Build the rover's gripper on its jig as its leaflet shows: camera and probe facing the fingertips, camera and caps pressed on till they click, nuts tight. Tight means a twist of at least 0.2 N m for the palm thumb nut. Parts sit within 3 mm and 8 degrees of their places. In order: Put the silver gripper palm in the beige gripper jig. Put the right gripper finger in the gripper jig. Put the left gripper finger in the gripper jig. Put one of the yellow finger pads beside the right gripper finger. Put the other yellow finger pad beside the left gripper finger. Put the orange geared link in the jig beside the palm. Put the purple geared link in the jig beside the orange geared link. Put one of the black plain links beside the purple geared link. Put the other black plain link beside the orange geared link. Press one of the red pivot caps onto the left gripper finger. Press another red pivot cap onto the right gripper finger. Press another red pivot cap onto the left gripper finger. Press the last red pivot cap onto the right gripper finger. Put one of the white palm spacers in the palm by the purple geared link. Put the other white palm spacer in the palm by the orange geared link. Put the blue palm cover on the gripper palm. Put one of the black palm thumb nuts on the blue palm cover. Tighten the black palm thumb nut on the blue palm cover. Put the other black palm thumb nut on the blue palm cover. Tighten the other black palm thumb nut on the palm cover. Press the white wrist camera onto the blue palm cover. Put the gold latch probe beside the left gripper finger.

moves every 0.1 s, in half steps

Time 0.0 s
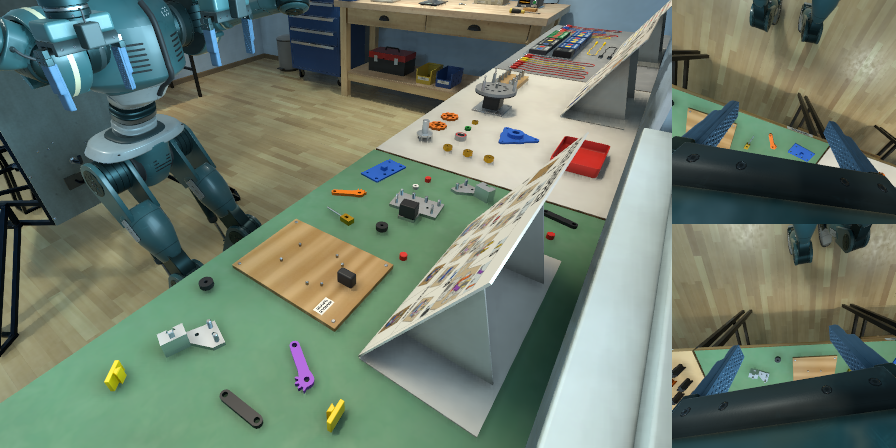C538 R393559419500600500547500588110e320507401 L439558482500600499548500588110e470534544

hold
hold
R499500496500502498500
R496500489500504498500
R494500482503508497500e484510499
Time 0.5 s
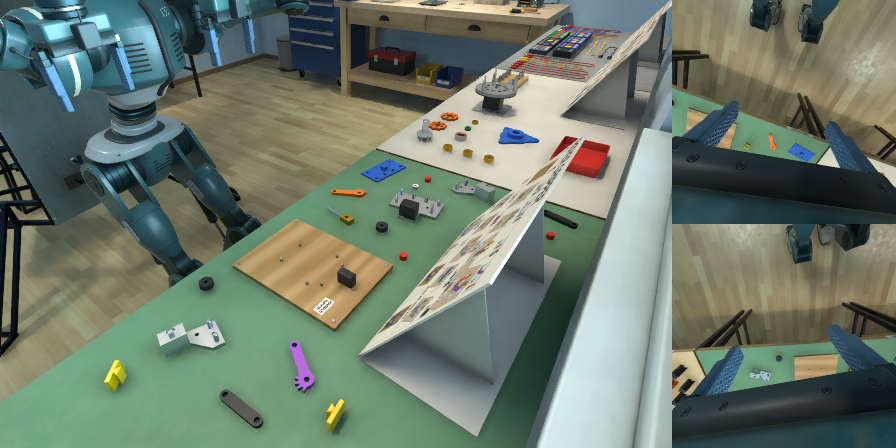C538 R392559417501600501549499587110e319508400 L439558482500600499548500588110e470534544

R492502478503512495500e478514499
R489502473504514493500e472522498
R488506469506516493500e470530496
R487508465508516493500e469536493
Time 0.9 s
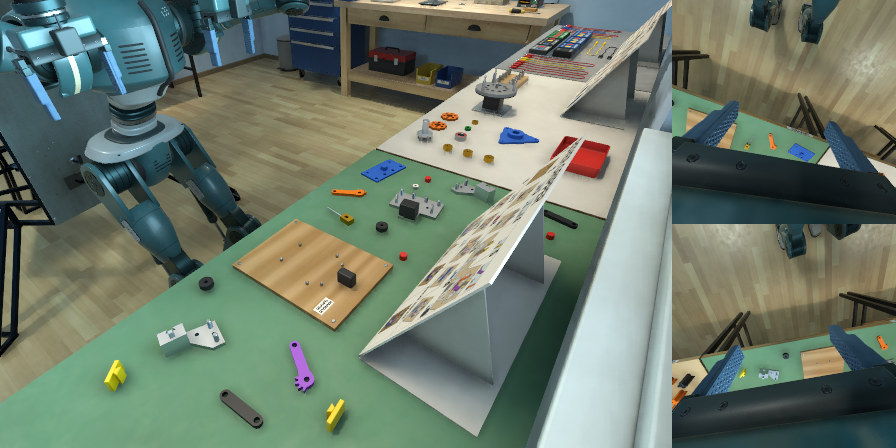C538 R390560411506600504558493581110e313513400 L439559482500600499548501588110e470534544

R485512464508518491500e467542493
R487518465510518490500e467548491
R489524467512516490500e472556490
R492528470514516493500e478562487
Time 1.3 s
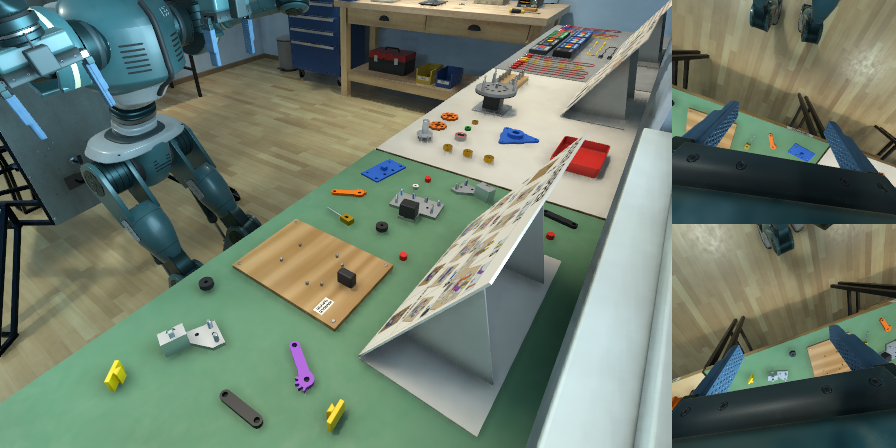C538 R387564404514598511567482572110e306523398 L439559482500600499548501588110e470534544

R497532475514514493500e485568484
R504538480514512493500e493566484
R513542488516508493500e504568482
R522544494515504495500e517568479
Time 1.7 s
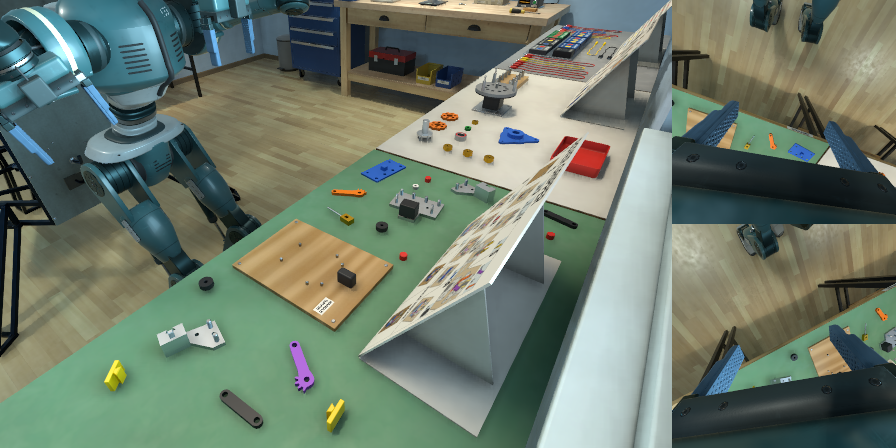C538 R389572400521595522571470564110e305538394 L439558482500600499548501588110e470534544

R530546502513500497500e528566475
R536544512513496499500e540564478
R543540519510494500500e550556478 Le500500502
R550538525506490501500e560544476
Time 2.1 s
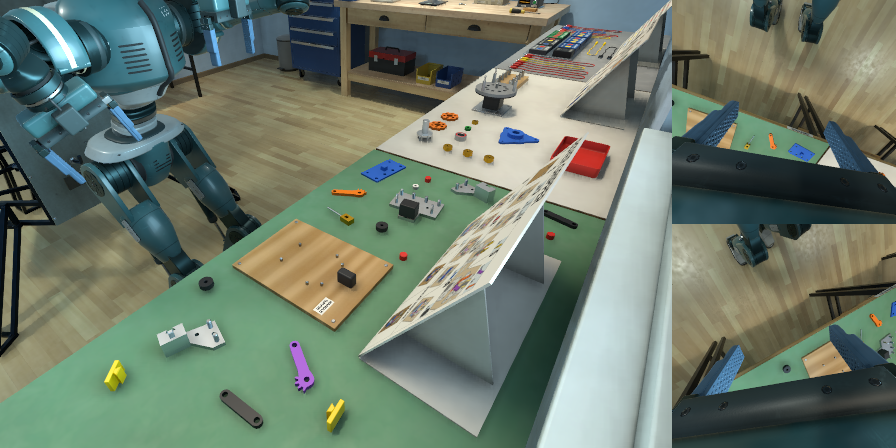C538 R397582403520593530569464563110e313552389 L439559482500600499548500588110e470534544

R555532528502488502500e568534478
R554528532499486504500e567524482
R552524534495484505500e569512484
R550520533491484504500e574498487
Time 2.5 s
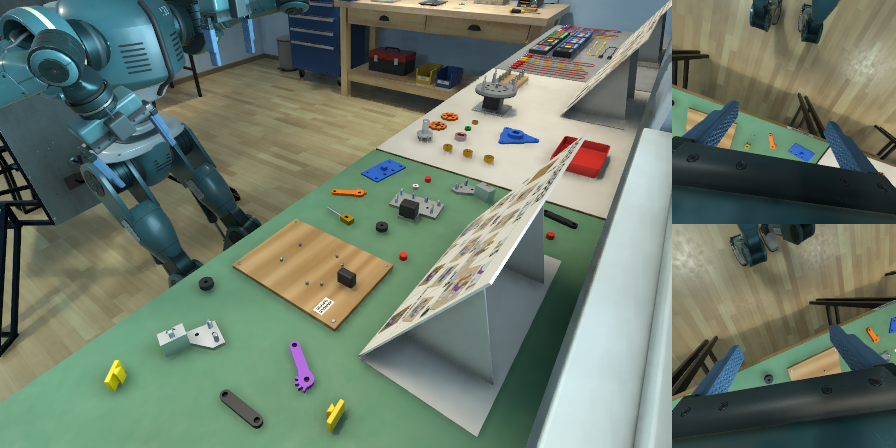C538 R409588410513594530562468572110e328557385 L439559482500600499548500588110e470534544

R547514530487484505500e568494490
R542510525485484505500e569482494
R536508522484486507500e566480498
R533506517482488506500e557474500 Le500500500
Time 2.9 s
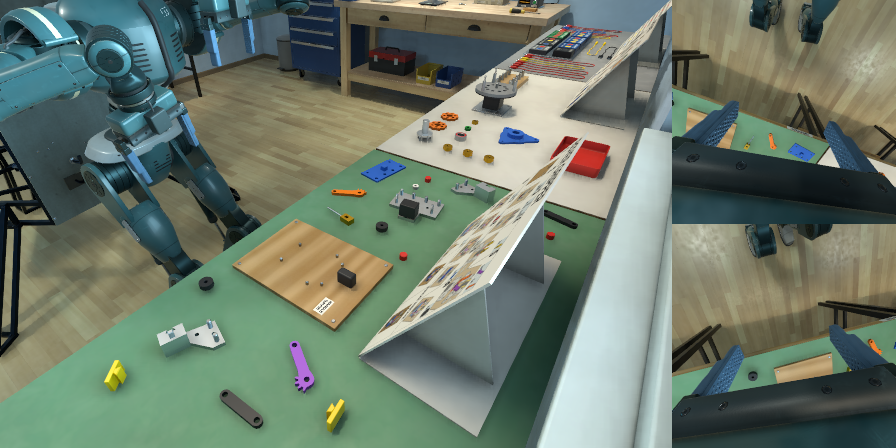C538 R418590415506598521555480581110e343554383 L439558482500600499548500588110e470534544

R530502515481488504500e551470501
R525500509481490504500e544470503 Le500500500
R519500506483492504500e538472504 Le500500500
R516500501485494503500e531472507
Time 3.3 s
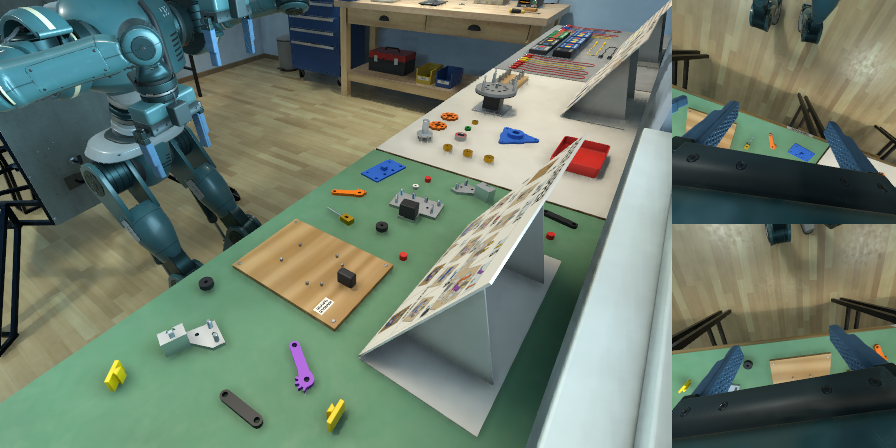C538 R423590417501600507549493587110e353548384 L439559482500600499548500588110e470534544

R512498501487496503500e523474505
R510496500489496502500e520484504
R506498499492498500500e512490503
R502500498
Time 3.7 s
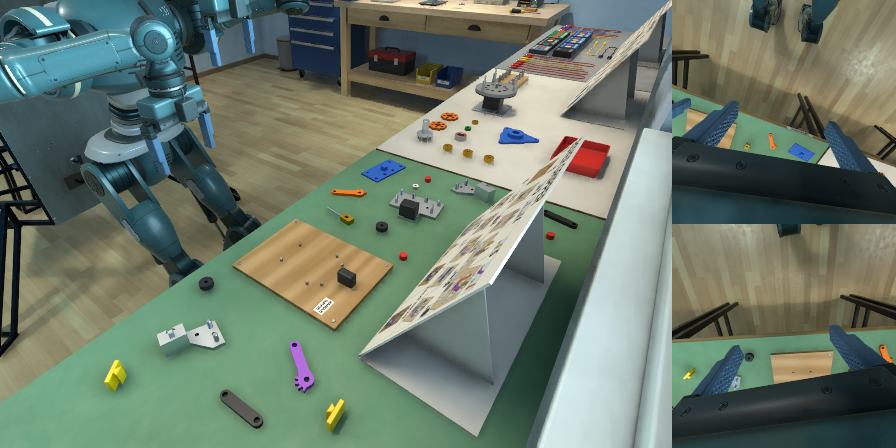C538 R424590417500600500548500588110e357544385 L439558482500600499548500588110e470534544

hold
hold
hold
B504499499
B512497496
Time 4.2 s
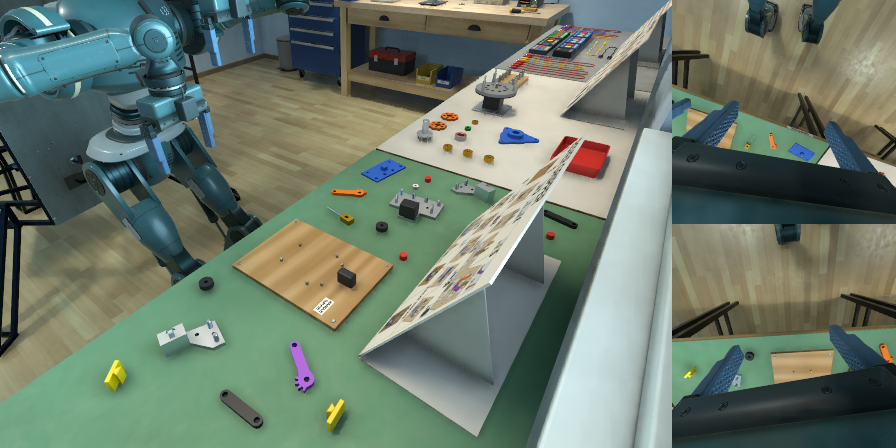C538 R425589416500600500548500588110e357544385 L440558482500600499548501588110e471534544

B524494492
B535491488
B545488485
B552486482
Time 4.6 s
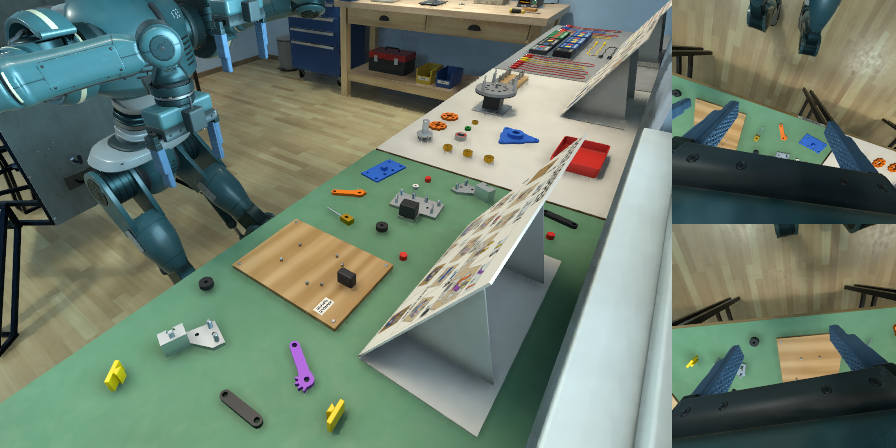C538 R433589402500600500551500586110e363544375 L450558467500600499551501586110e482534531

B558484480
B562483479
B564483479
B564483478
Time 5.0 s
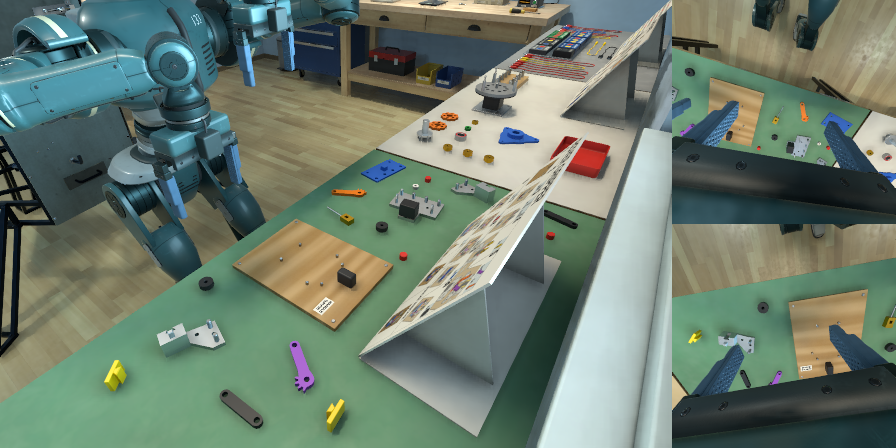C538 R446589378500600500556500583110e374544356 L467558442500600499556500583110e502534504

B562483479
B558484480
B552486483
R500500502 B544489485
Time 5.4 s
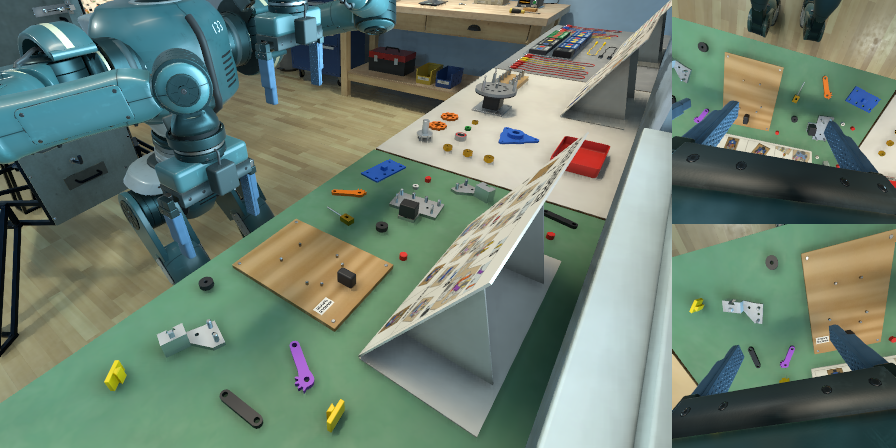C538 R456590356500600500561500579110e383544338 L481559418500600500561500579110e520534477

B534491488
B524494492
B513497496
hold
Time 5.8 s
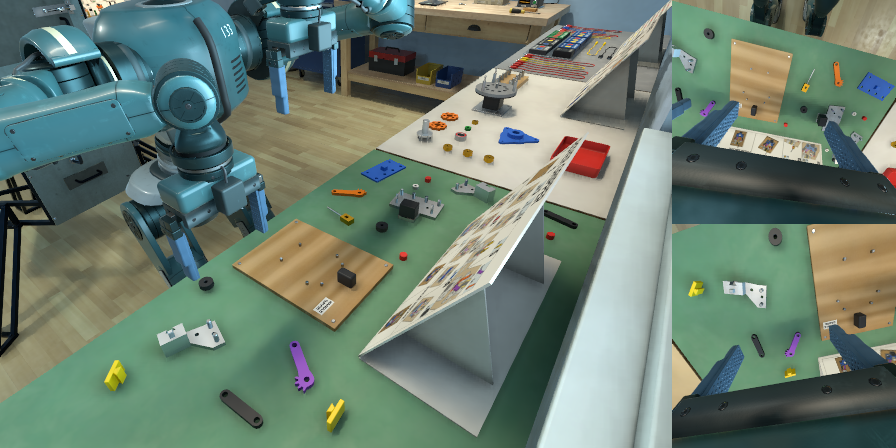C538 R460590348500600500563500578110e387544329 L486559410500600500563500578110e527534465

hold
hold
hold
hold
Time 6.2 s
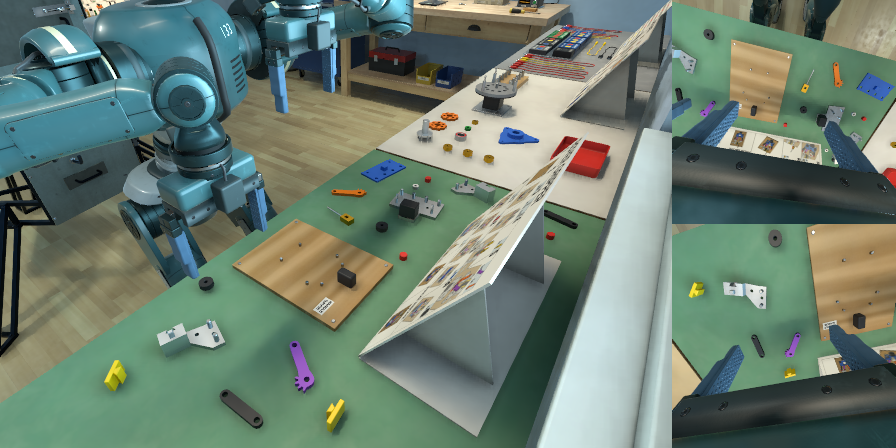C538 R459590348500600500563500578110e387544329 L485558410500600499563500578110e527534466

hold
hold
R498500500500504500500 L506508501500494500500
R496500499500512500460 L515520505500486500460e508494522
R492500498500530500460 L538540512500464500460e515484552
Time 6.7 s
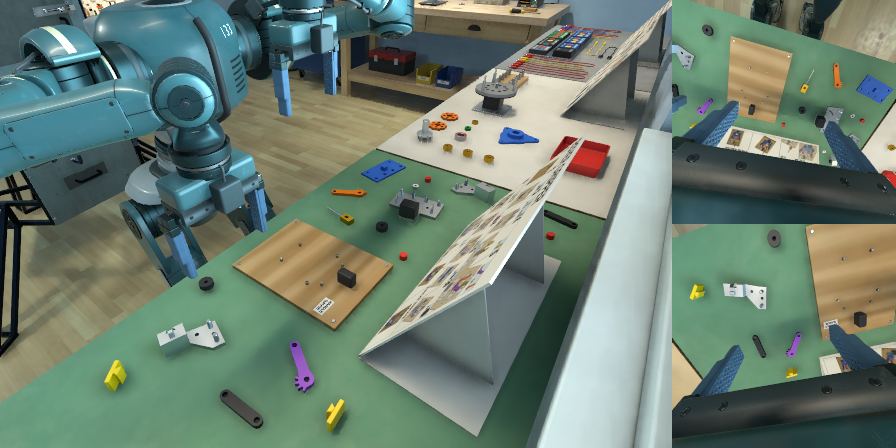C538 R459589348500600500566500575108e387544329 L487561410500600499559500581110e528534467

R486500497500550500460 L563558520500442500460e520476578
R478500495500572500460 L588572527500420502460e519480592
R475500493500588500464 L604578530498404500461e520504590
R473500492500594500500 L612578532498398500500e518528579
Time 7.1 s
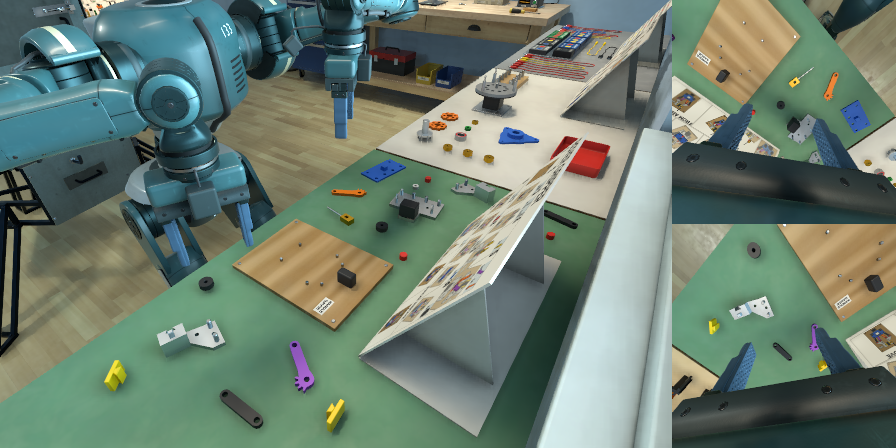C538 R455589347500600499594500535072e382544329 L504575415500600499507501600073e532531485

R473500494500596500500 L614578533500396500500
R471500494502598500500 L611578534500398500500
R473500492502600500500 L606578531500402500500
R473500492500600500500 L591578526500418500500
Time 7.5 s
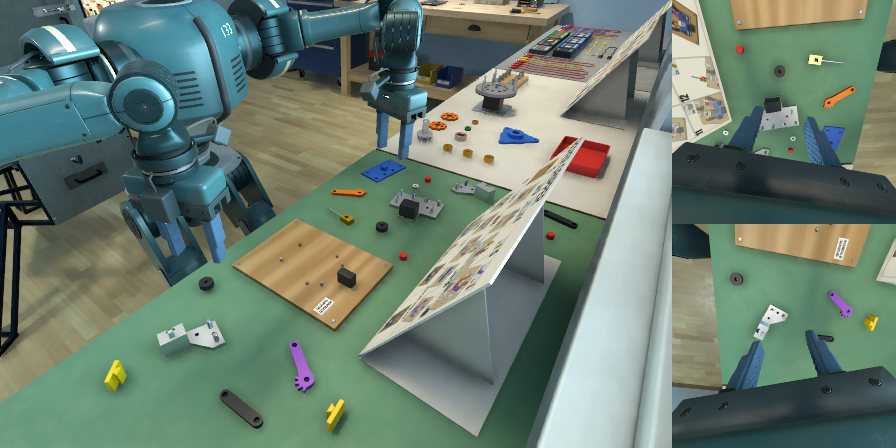C538 R449589346500600500593500464054e376544330 L528592422500600499437501577052e534540498

R471500492500598500500 L567578521500438498500
R471500494500598500500 L538578512500464498500
R473502494500598500500e468496505 L518578504500484498500
R473502492500598500500 L506576499
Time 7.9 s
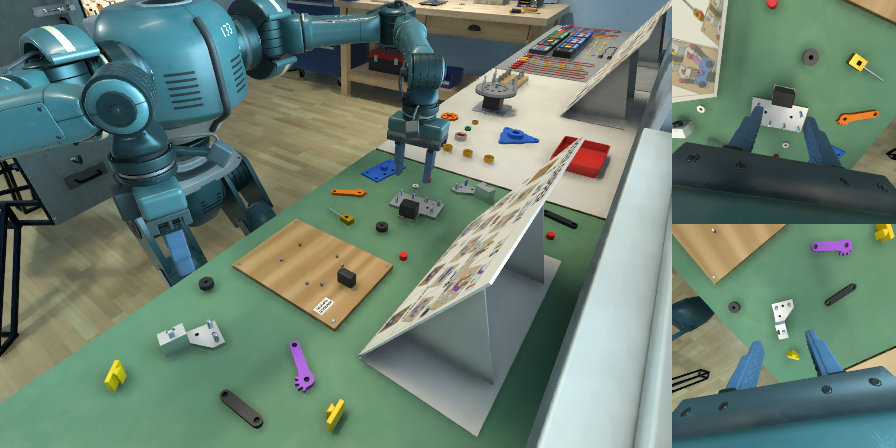C538 R443590345499600499546499411054e370544331 L538609425500600500416501554052e535547501

R473506492502598500500 L500568500
R471522492502598500500 L498548500
R471540494500598500500 L498526500
R473558494500598500500 L498510500
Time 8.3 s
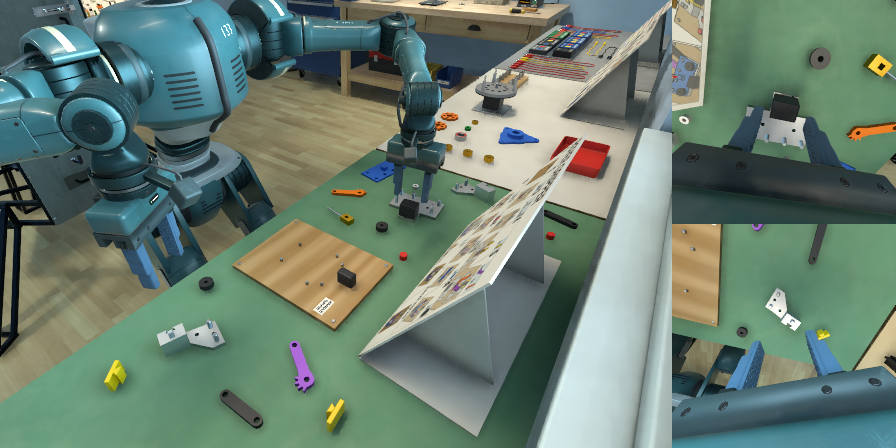C538 R436594343499600500475500403054e363546333 L538620425501600500416501554052e535552500

R475568493500596500500
R477572493500584500500
R480572496500570500500
R486570497498546500500
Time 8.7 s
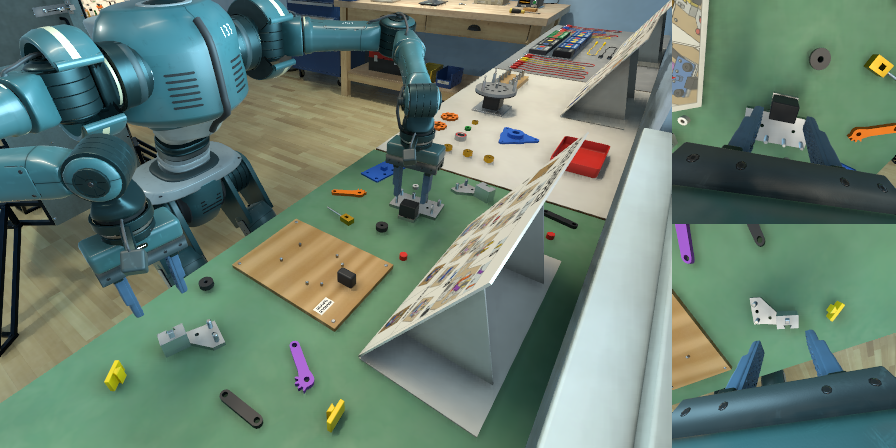C538 R431609342499600500423499436054e357550334 L538620425501600499416501554052e535552500

R493562496498526500500e496506499
R498542500
R500522500
R500510500
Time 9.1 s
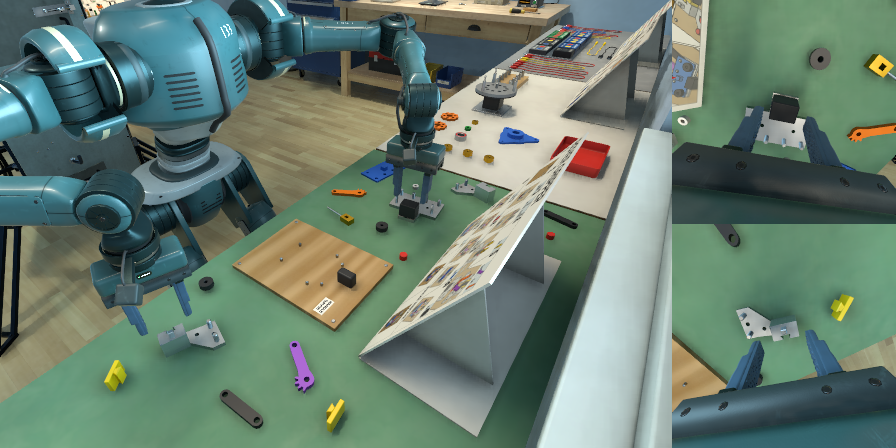C538 R430619342499600499416499446054e357551335 L538620425501600499416501554052e535552500

hold
hold
hold
L502508500
L502518500
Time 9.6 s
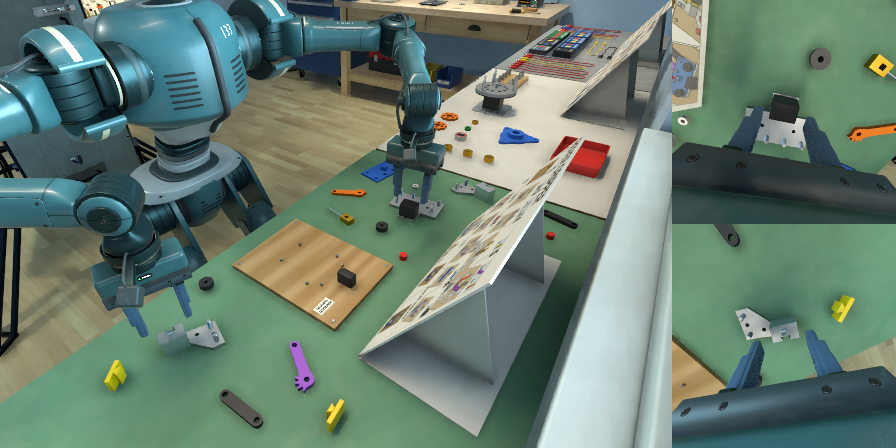C538 R430619341499600499416499446054e357552335 L538621425501600499416501554052e535553500

L500536500
L500546500
L500540500
L500524500
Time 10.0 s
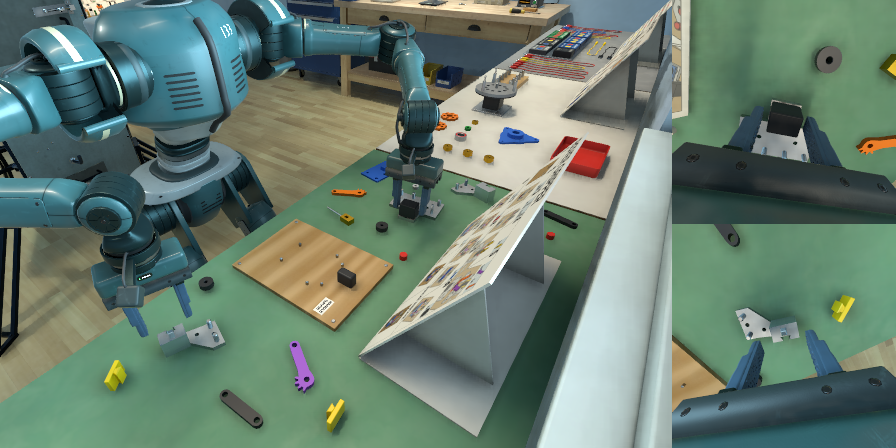C538 R430619341499600499416499445054e357552335 L538629425501600500416501554052e535556499

hold
L500504500
hold
L500502500500500500472
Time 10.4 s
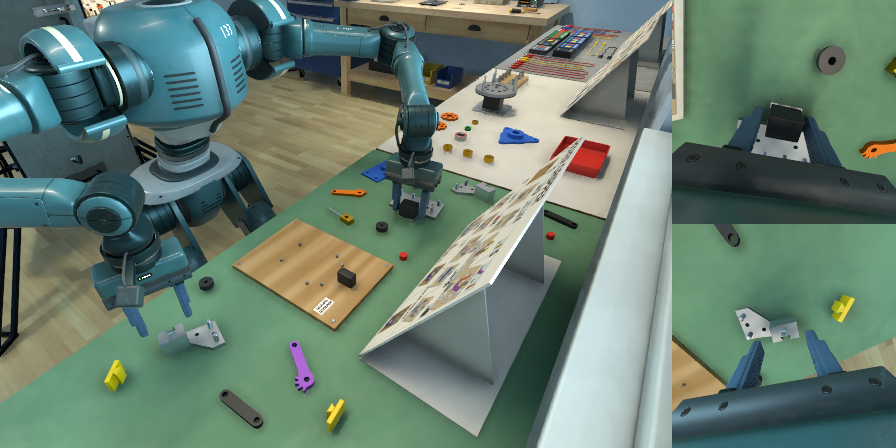C538 R430619341499600499416499445054e357552335 L538630425501600499416501554052e535557499

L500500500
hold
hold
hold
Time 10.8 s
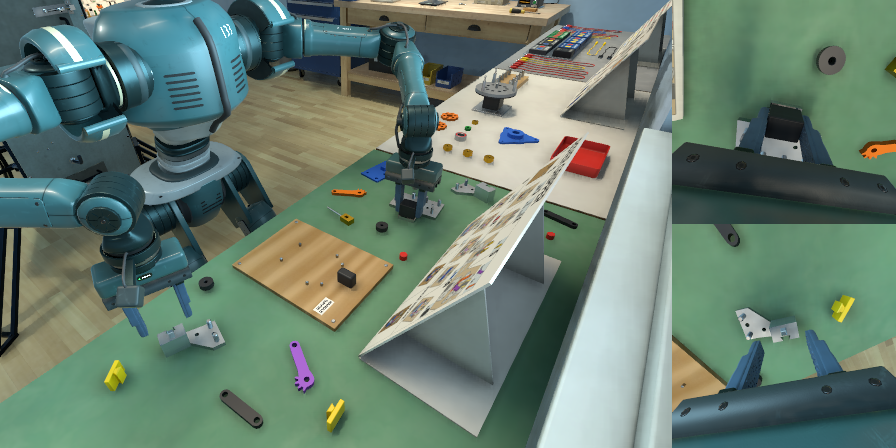C538 R430619341499600499416499445054e357552335 L538630425501600499416501554038e535557499

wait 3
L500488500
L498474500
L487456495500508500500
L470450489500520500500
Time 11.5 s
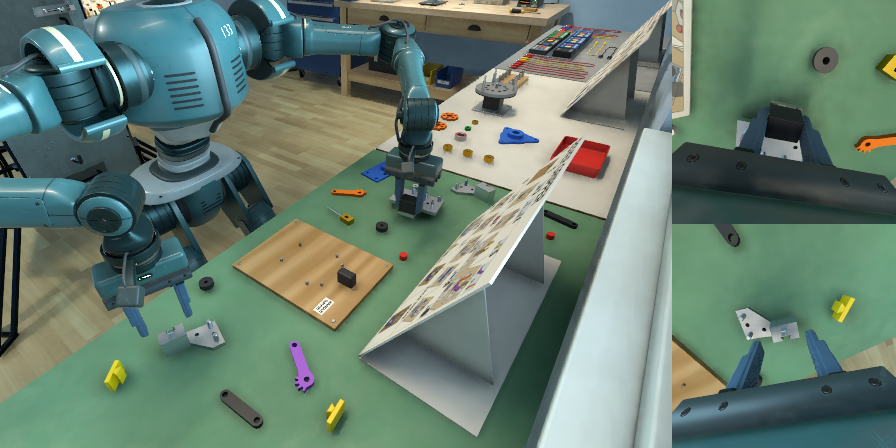C538 R431619341499600499416499445054e357552335 L537626425501600499417501556038e535555499

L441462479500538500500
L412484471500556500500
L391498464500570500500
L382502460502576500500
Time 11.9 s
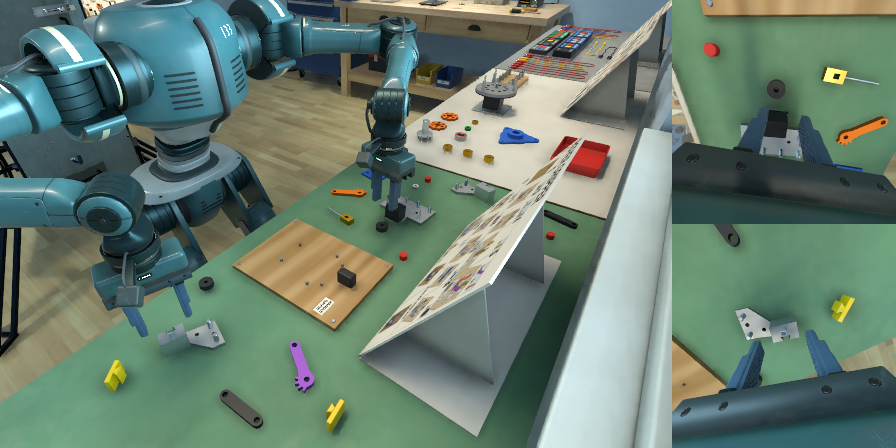C538 R430619341499600499416499445054e357551335 L520620419501600498444502583037e535553493

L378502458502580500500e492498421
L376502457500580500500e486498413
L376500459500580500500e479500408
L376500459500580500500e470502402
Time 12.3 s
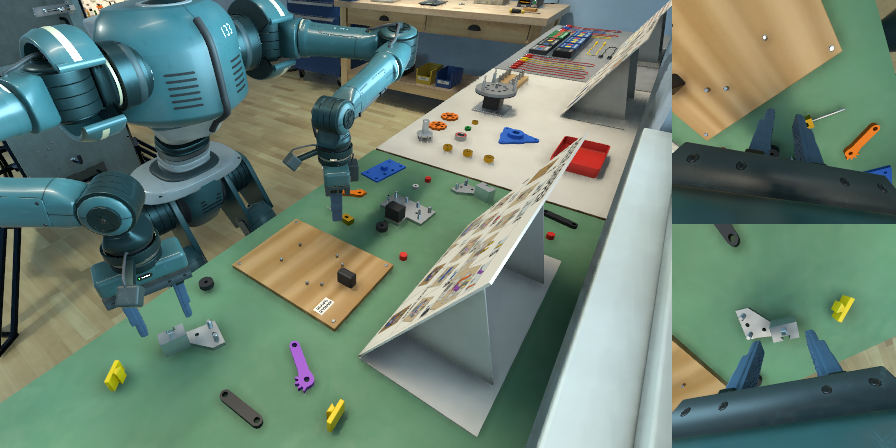C538 R430619341499600499416499445054e357551335 L493621410501600499500501600024e532553474

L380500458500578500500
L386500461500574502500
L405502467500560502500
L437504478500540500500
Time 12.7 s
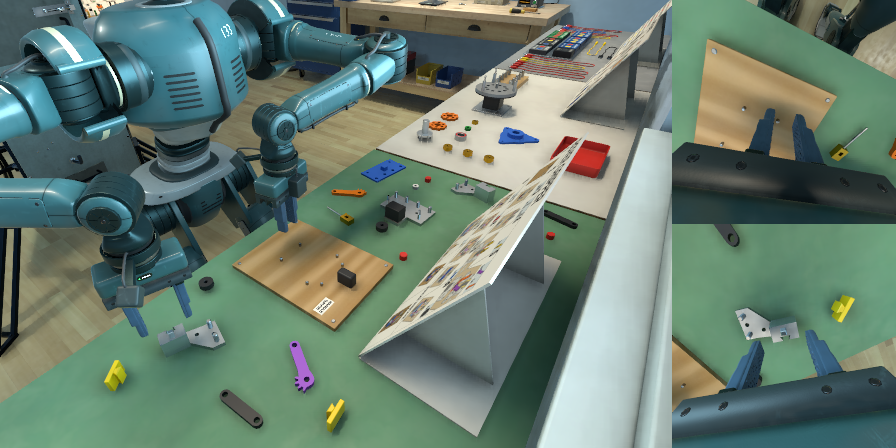C538 R430619341499600499416499445054e357552335 L469621402500600499551501586024e523554455

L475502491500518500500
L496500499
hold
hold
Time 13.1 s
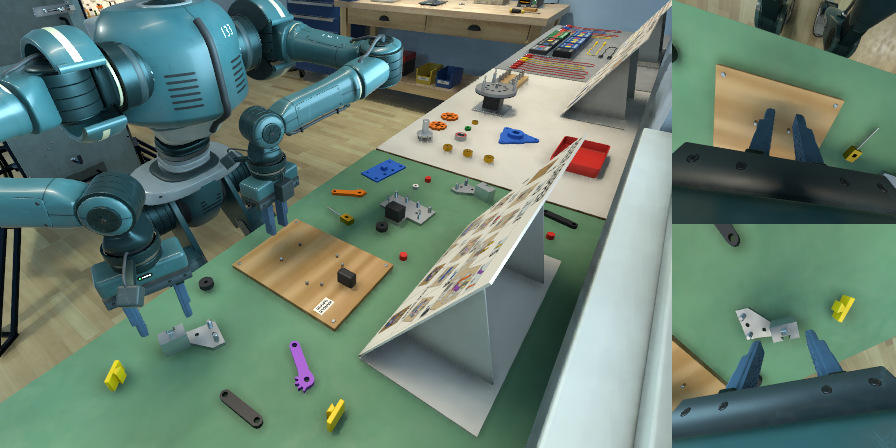C538 R431619341499600499416499445054e357552335 L466621401501600499558501581024e521554452

L504496501500498500500
L513492505500492500528
L534494511500478500500
L557498520500464500500
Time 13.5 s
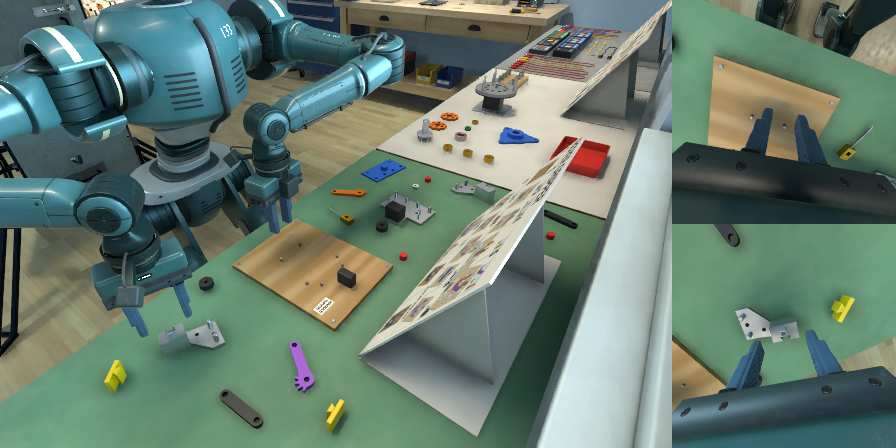C538 R430619341499600499416499445054e357552335 L469620402501600499552501586034e523554455

L582500528500448500500
L599500534500436500500
L609500538500430500500
L610500538500428500500
